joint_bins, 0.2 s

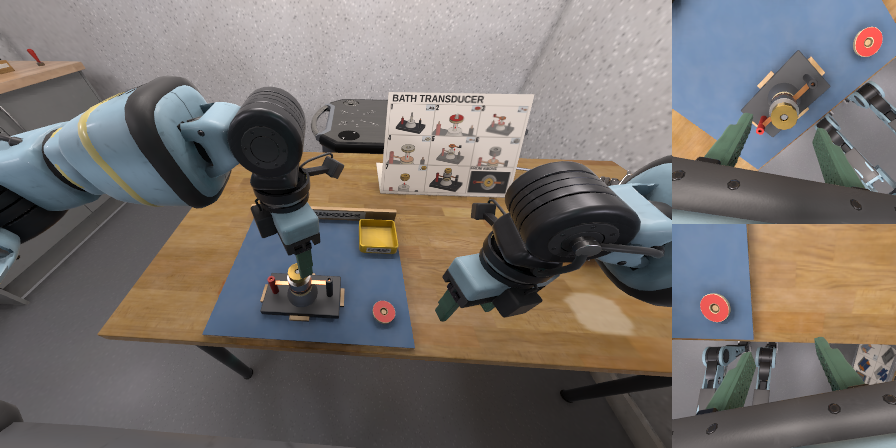R joints 124 51 -86 133 -86 93 -112, 382 -192 127, 0 0 -100, 25 -97 0, 67. L joints 126 28 -82 112 96 -98 26, 444 85 166, 0 0 -100, -85 -53 0, 68. Torso joints 325. Base. Camera 220 4 476, 69 4 -72, 6 -100 0

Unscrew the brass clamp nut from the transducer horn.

126 131 127 129 126 127 124 156 125 127 127 127 126 129 122 159 128 128 128 128
